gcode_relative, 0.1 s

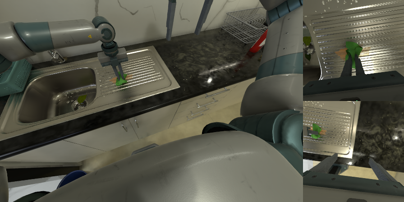R 515 -313 246, 0 0 -100, 0 -100 0, 128. L 594 -1 16, 0 0 -100, 1 -100 0, 12. Camera 120 -25 461, 49 -18 -85, -34 -94 0

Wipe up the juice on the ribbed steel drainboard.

T2 G91 G1 X0.2 Y7.8 Z0.0 A0.0 B0.0 C0.0 S5.9
